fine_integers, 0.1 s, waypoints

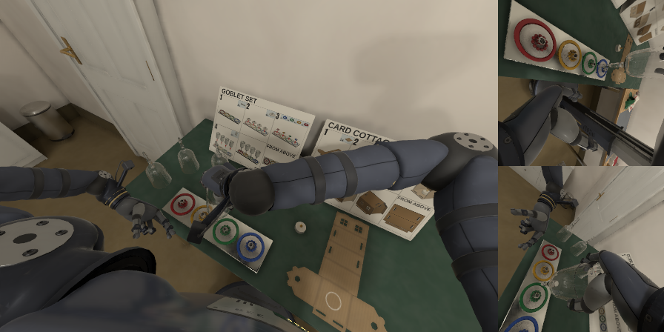R 323 180 241, 15 4 -99, 43 89 11, 68, tips 16 6 125, 24 89 126, 6 89 125, -10 43 56, -22 42 51. L 196 336 146, -57 -82 2, -44 32 84, 92, tips 15 7 124, 23 -101 126, 6 -100 125, -10 -40 66, -21 -39 59. Base. Head 20 51. Camera 121 26 671, 59 21 -78, 34 -94 0
32304,18013,24100,6806,29223,1163,6781,1552,607,12453,2421,8871,12555,646,8905,12539,-987,4288,5612,-2184,4196,5085,19620,33625,14551,12916,-8641,-207,9212,1489,668,12439,2340,-10064,12583,645,-10023,12510,-1017,-4002,6604,-2147,-3895,5930,0,0,0,3499,8968

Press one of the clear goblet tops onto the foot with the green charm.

30464,18132,22388,4630,27862,-220,5331,1736,3526,12134,2309,7521,12483,670,7481,12395,-1018,4241,5580,-2120,4114,5157,19639,33622,14630,12913,-8613,-158,9225,1491,641,12443,2381,-9981,12576,639,-10065,12590,-1021,-3996,6596,-2086,-3985,5875,114,0,-4,3471,8968
